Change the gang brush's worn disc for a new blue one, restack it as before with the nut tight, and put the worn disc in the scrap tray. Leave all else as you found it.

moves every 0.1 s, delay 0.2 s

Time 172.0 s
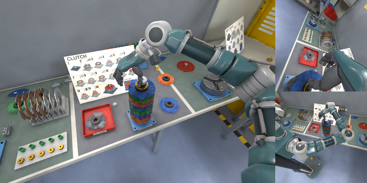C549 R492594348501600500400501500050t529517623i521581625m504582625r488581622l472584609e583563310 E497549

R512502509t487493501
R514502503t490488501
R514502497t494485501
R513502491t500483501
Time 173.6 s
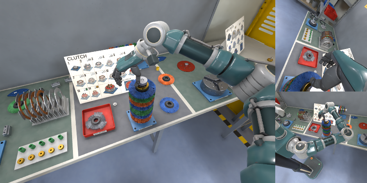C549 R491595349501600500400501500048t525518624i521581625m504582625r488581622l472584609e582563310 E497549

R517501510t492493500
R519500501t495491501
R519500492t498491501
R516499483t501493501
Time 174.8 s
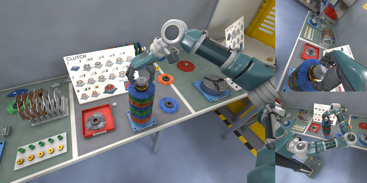C549 R505595348500600500400500500055t515511624i521581625m504582625r488581622l472584609e592564303 E497549

R499503501t500503500i500497500m500497500r500497500l500498500e500499500
Rt500505500i500495500m500495500r500495500l500495500e500499500
Rt500505500i500495500r500495500
Rt500504500i500495500m500495500r500495500l500496500
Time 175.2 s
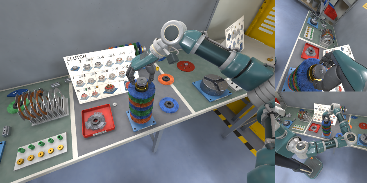C549 R505596349500600500400500500049t515515624i521578625m504579625r488579622l472581609e591564303 E497549

Rt500499500i500495500m500495500r500495500l500495500
Ri500495500m500495500r500495500l500495500
Ri500495500m500495500r500495500l500495500
Ri500501500m500495500r500495500l500495500
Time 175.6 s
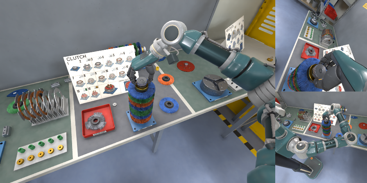C549 R505596349500600500400500500042t515516624i521573626m504573625r488572622l472575609e591564303 E497549

Ri500501500m500495500r500495500l500495500
Rm500495500r500495500l500495500
Rt501513499i500492499m500498499r500498500
R500500499t501521496i500488497m500496498r500499500
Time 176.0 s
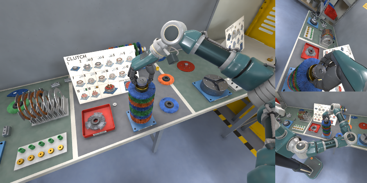C549 R505596349500600500400500500041t515515624i521573626m504569626r488566622l472568609e592564303 E497549

R500500499500501500500t502525495i499487497m500494498
R499499499500508501500t502527493i499484496m501492497
R499499499500515500500t502528493i499483496m501491497
R499499499501519500500t503531490i499481494m501490496
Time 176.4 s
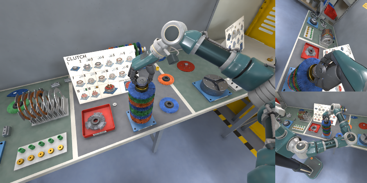C549 R505596349500600500400500504036t515519624i521571625m504569625r488565622l472567609e592564303 E497549

R499499499501520500500t505535489i499478494m500488496
R499499500501520501500t507538486i499477492m500487495
R499499500500520501500m500486495e508493494
R499498500500521500500t509538486
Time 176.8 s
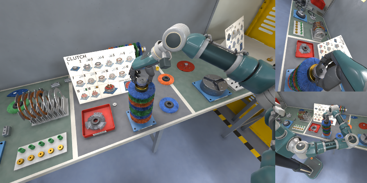C549 R505596349500600500405500532035t511520624i522571625m504570625r488565622l472567609e596563300 E497549

R498498500501520500500t510537487
R498498500501515501500
R499498500501510501500t513537486
R499498500501508500500
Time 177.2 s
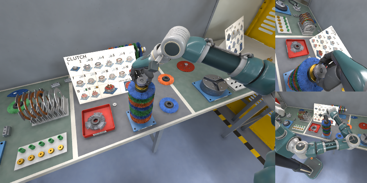C549 R505596349500600499417500556034t509521624i523570625m504570625r488565622l472567609e597561300 E497549

R499498500501507500500t515538486i497477493
R499498500501507501500
R499498500501508501500
R499498500501508500500t515538486
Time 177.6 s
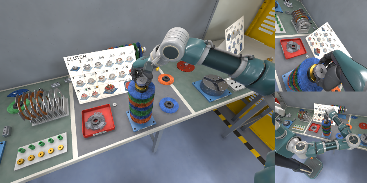C549 R505596349500600500423500563034t510521624i523571625m504570625r488565622l472567609e597560299 E497549

R498498500501508500500
R499497500501508501500t518538486i497476492
R499497500501508501500
R499497501501508500500
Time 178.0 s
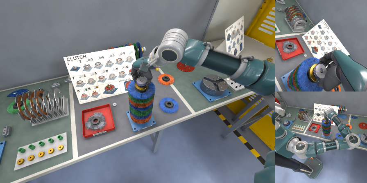C549 R505596349500600500429500570034t509521623i523570626m504570625r488565622l472567609e597560300 E497549

R498499498500499500500t519538485m500488495
hold
R498499498
hold
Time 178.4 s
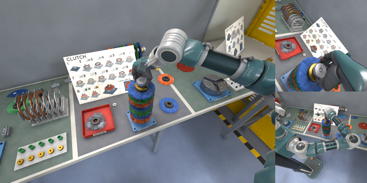C549 R506597349501600499430501571032t512522623i523571626m503568625r488565622l472567609e597560299 E497549

hold
R497499497501503501500
R497498497502505502500
R497498497502506501500t518538485i497475491m501490496
R498498498501506501500
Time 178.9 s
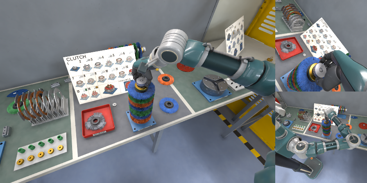C549 R506597348500600500432500573032t512522624i523571626m503567625r488565622l472567609e597560299 E497549

R498498498500506500500
R498499498500499500500
hold
hold
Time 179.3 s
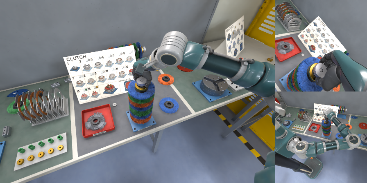C549 R506597349500600501433499575032t513522624i522570625m503567625r488565622l472567609e597560299 E497549

R498499498
hold
R499499498500500500500
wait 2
R498499498
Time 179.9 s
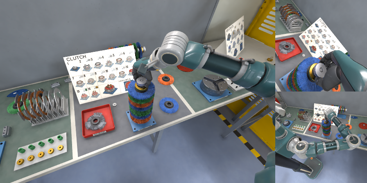C549 R506597349499600501431499573032t515522624i522570625m503567625r488565622l472567609e598561298 E497549

R499499498500500500500
hold
hold
hold
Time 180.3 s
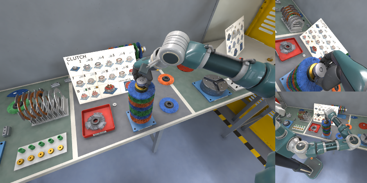C549 R506597349499600501430499572032t515522624i522571625m503567625r488565622l472567609e598561298 E497549

R498499498500498499500t513532488i498478493m501492497
R497499498500492498500t506514497i498491498m500497499
R497499498500488498500t499500500i500501500m500501500
R497499498500487499500t499499500r500501500l500501500
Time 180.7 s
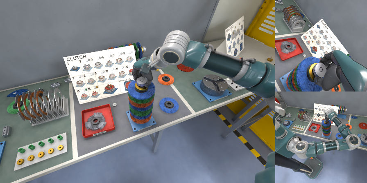C549 R506597349500600501426499567032t516522624i522571625m503567625r488565622l472567609e598561298 E497549

R498499498499492500500t499499500i501501500m500502500r500503500l500503500
R498498498499497500500
R499490498t499498500i500503500m500503500r500504500l500504500
R500479498t499493500i500509500m501510500r500512500l500513500
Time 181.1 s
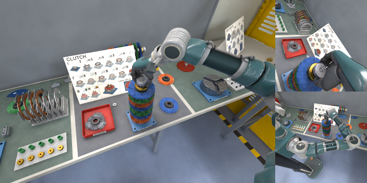C549 R506597349500600500418500558038t516519624i522574625m503570625r488567622l472569609e598561299 E497549

R501469498t499487499i499516499m501516499r500516500l500518500
R503464495t500485500i499516500m501518500r500518500l500518498
R511466489t500487500i499513500m500515500r500516500l501513497
R521473482i500505500
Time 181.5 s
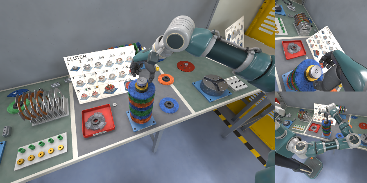C549 R507585348500600500418500558067t515506624i521590625m504586625r488584622l472588609e598557299 E497549

R527481477t500497500m500503500e524491476
R529485474i500499500
R529488474
R527488476
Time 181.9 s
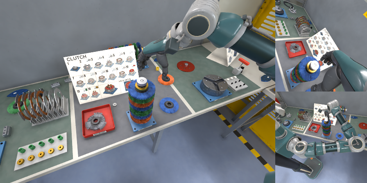C549 R518576339500600500418500558080t515499624i521595625m504594625r488594622l473595607e607553290 E497549

R521491481
R514494486
R506497493
R501498497500500499500
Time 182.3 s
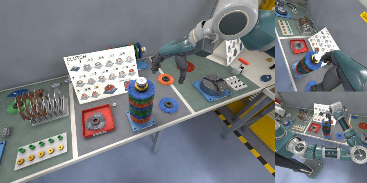C549 R527572331500600500418500558080t515499624i521594625m504594625r488594622l473595607e614552281 E497549

hold
R498500499
hold
hold
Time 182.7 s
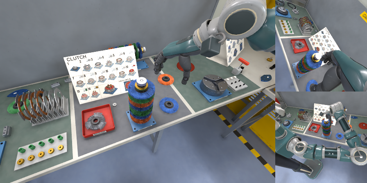C549 R528571331501600500418500558080t515499624i521594625m504594625r488594622l473595607e614552280 E497549

hold
hold
hold
hold
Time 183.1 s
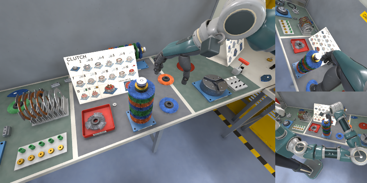C549 R528572331501600500418500558080t515499624i521594625m504594625r488594622l473595607e614552280 E497549

hold
hold
hold
hold
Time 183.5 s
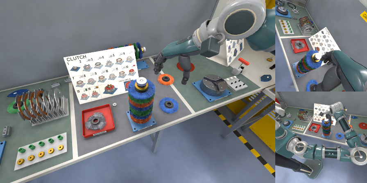C549 R528572331501600500418500558080t515499624i521594625m504594625r488594622l473595607e614552280 E497549

done
